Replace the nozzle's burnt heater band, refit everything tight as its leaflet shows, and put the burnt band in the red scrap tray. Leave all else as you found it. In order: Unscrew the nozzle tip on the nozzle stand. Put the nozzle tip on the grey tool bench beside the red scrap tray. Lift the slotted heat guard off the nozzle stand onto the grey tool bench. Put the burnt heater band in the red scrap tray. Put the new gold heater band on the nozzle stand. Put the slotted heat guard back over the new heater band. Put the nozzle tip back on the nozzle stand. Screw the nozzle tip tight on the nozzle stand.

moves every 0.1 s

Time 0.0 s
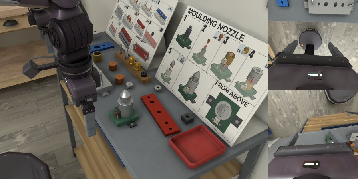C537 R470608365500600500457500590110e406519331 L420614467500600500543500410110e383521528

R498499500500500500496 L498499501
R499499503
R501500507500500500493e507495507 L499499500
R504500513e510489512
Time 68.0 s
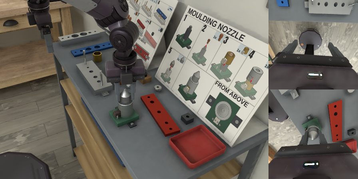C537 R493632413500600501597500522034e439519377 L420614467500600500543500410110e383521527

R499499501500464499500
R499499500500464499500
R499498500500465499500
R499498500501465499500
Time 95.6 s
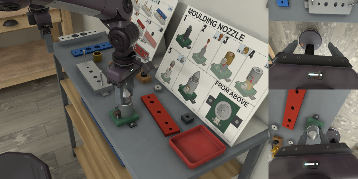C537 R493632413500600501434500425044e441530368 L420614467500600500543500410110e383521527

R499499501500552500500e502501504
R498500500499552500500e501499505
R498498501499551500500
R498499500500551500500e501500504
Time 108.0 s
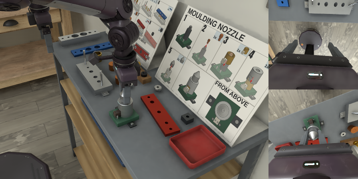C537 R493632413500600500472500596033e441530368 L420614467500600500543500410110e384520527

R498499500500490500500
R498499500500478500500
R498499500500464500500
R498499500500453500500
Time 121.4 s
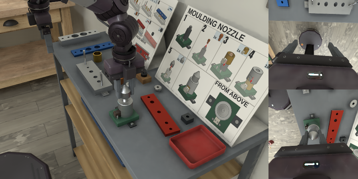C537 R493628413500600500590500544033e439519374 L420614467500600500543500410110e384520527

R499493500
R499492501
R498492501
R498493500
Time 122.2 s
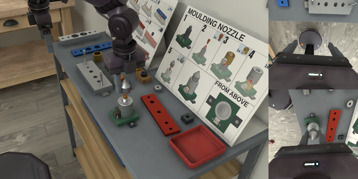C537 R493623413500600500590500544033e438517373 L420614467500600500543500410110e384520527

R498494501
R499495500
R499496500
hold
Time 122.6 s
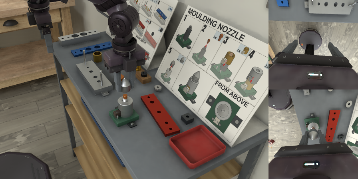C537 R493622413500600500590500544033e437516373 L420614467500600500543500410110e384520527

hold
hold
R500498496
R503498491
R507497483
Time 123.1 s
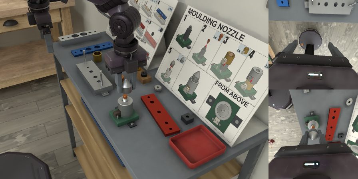C537 R494622410500600500590500544033e437516372 L420614467500600500543500410110e384520527

R511497476
R514498472e502507495
R515500468
R515503467
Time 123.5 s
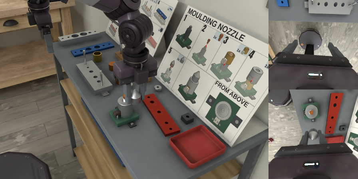C537 R501622396500600500590500544033e437518369 L420614467500600500543500410110e384520527

R514506468
R514508468
R515508468
R515508468
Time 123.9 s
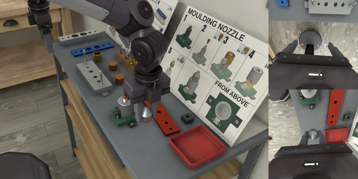C537 R509626382500600500590500544033e438522368 L420614467500600500543500410110e383520528

R514509468
R514511469
R512512473
R507513483e507515507
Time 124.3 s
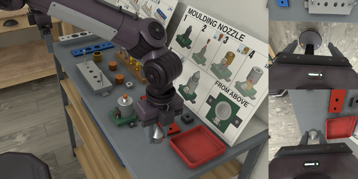C537 R515631370500600500590500544033e441529369 L420614467500600500543500410110e383520528

R503513492
R502513496e506508512
R501513497500500499500e506501520
R498507499e504498521
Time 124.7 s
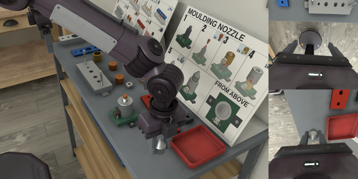C537 R517638367500600499590500544033e443530374 L420614467500600500543500410110e383520528

R496501500
hold
hold
hold
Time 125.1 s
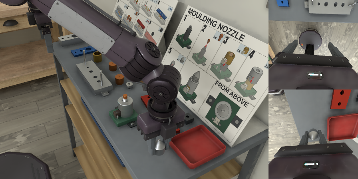C537 R516639367501600500590500544033e443529376 L420614467500600500543500410110e383521528

hold
R498498501
R497499501
hold
R497500500
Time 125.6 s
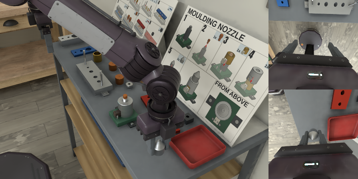C537 R516639367501600500590500544033e443529376 L420614467500600500543500410110e383521528

Re503504507
R497499501
hold
hold
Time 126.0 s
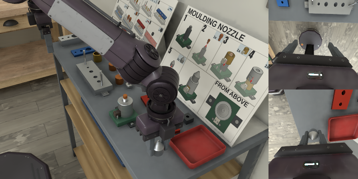C537 R516640367501600500590500544033e444529378 L420614467500600500543500410110e383521528

hold
hold
R498498499 B500500501
R497498497 B501500502
R495498495500501500500 B501500504
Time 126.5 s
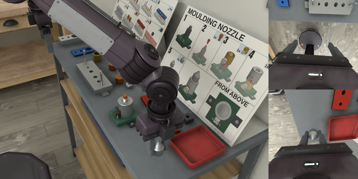C537 R516640367501600500590499545033e444529378 L420614468500600500543500410110e383521528

R494498493 B501500506
R493498490500502500500 B501501507
R493498487 B502501508
R492497486500502500500 B503501510
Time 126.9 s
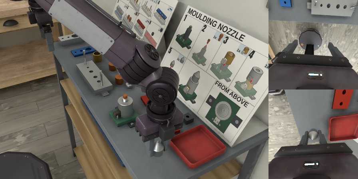C537 R516640366500600500590500544033e445528378 L420614470500600500546500411110e382521529

R491497485500502500500 B503501512
R490499482499503500500 B503501513
R489498480499503499500 B503501514
R487498479500503499500 B504501515
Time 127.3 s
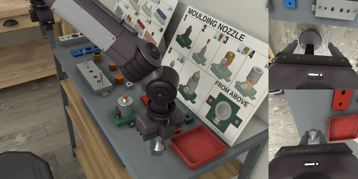C537 R516640367501600499590500544033e446526380 L420614474500600500549500413110e379521532

R486498477500503500500 B504501516
R486498475500503500500 B504501517
R486498474500504500500 B504501519
R485498473500504500500 B505501520
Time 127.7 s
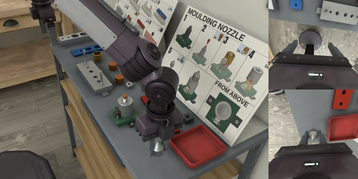C537 R516640366501600500590499544033e448523381 L419614481500600500554500416110e375521536

R485498472500504500500 B505501520
R484498471500504500500 B505501521
R483498469499505500500 B505502522
R483498469499505500500 B505502522
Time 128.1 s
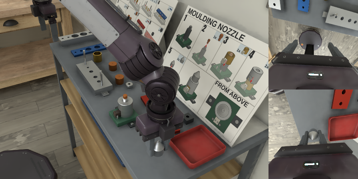C537 R516640366501600499590500544033e451522384 L417614488500600500560500420110e370521540

R482498468500504500500 B505502523
R482498468500504500500 B505501524
R482498467500505500500 B506501524
R483498466500505500500 B506502523
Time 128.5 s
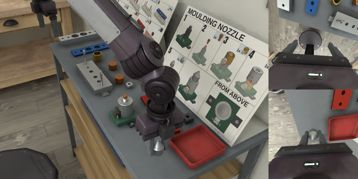C537 R516640367501600500590499544033e454520387 L415614495500600500565500424110e364521544

R482499467500505500500 B506502523
R481498468500505500500 B505502524
R482497467499504500500 B505501524
R482498466499504500500 B506501523
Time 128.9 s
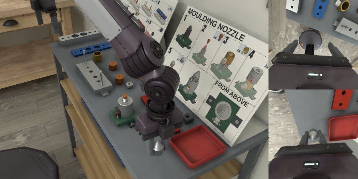C537 R516640367501600499590500544033e456519391 L412614503500600500570500429110e357521548

R483498467500505500500 B506502523
R484499469500505500500 B505502523
R483498470500504500500 B505501522
R483498470500504500500 B505501521
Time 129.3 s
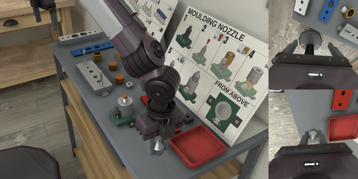C537 R516640367501600499590500545033e458519395 L409614511500600500576500435110e351521551

R484499470500504500500 B505502521
R486498472500504500500 B505502520
R486498474500504500500 B504501519
R486498475500504500500 B504501518
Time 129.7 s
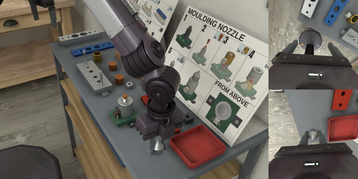C537 R516640367500600500590500544033e460520399 L405614517500600500579500439110e345521554

R487498476500503499500 B504501517
R488499478500503499500 B504501515
R489499480500503500500 B503501514
R490498481500503500500 B503501513
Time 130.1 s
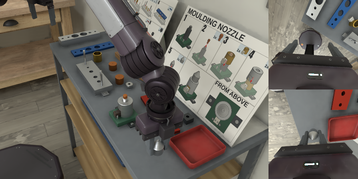C537 R516640367501600500590499544033e462520402 L403614521500600500582500443110e341521555

R491498483500502500500 B503501512
R492498486500502500500 B503501510
R493498488 B502500509
R494499490500501500500 B502500507
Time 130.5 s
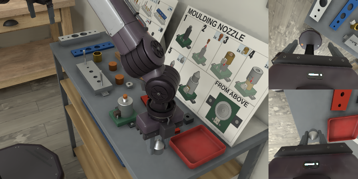C537 R516640368501600500589499545033e463521405 L401614524500600500584500446110e338521556

R495499491500501500500 B501500506
R496498493 B501500504
R497498497 B501500503
R497498498500501500500
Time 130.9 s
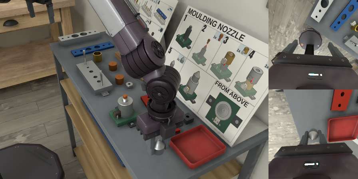C537 R516640368501600500589499545033e463522406 L400614525500600500585500447110e336521557

hold
hold
hold
R498500500 L498501500
R498507500e501510500 L498508500e503509499
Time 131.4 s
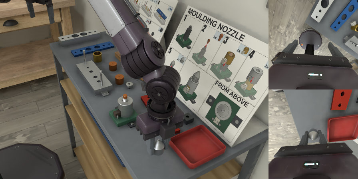C537 R516640368501600500590500545033e463522406 L400614525500600500585500447110e336521557

R498515500e501519500 L499516500e503517499
R499518500e500522499 L499519500e502520498
R500515500e500519500 L499515499e502517498
R499508500 L498509499
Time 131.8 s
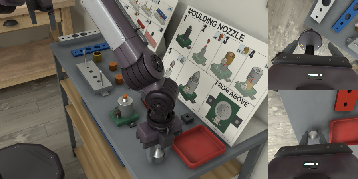C537 R516648368500600500590500544033e463530406 L400622525500600500585500447110e337529557

hold
hold
hold
hold
hold
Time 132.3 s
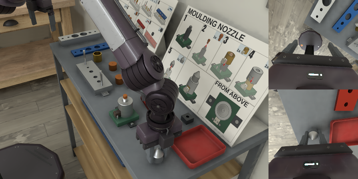C537 R516648368501600500590500545033e464530406 L400622525500600500585500447110e337529557

R498499499
R498500499
R498500500
R499500500
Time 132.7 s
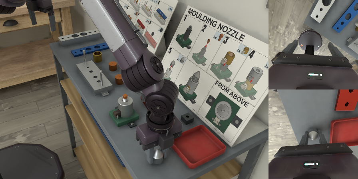C537 R516649367500600500590500545033e464530406 L400622525500600500585500447110e337529557

R499500500
R498501500
hold
R499500500
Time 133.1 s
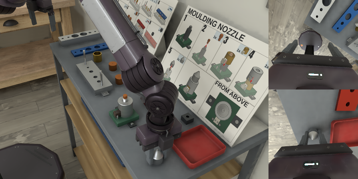C537 R516650368500600500590500545033e464531406 L400622525500600500585500447110e337529557

R499500500
hold
R498500500
R499500500
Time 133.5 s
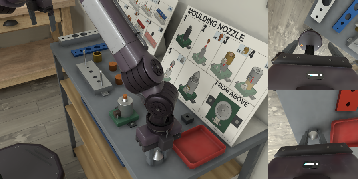C537 R516651368500600500590500544033e464531406 L400622525500600500585500447110e337529557

R499500500
R499500499
hold
R499498500
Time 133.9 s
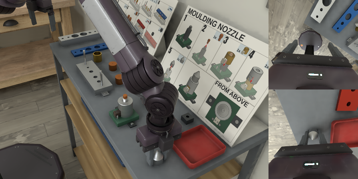C537 R516651368500600500590500545033e464532405 L400622525500600500585500447110e337529557

hold
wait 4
R498499500500500500516
hold
hold
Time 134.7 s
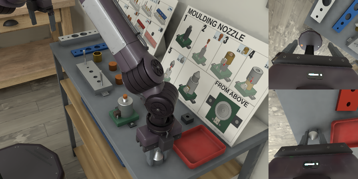C537 R516651368500600500590500544033e464532406 L400622525500600500585500447110e337529557

hold
hold
hold
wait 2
R499494499
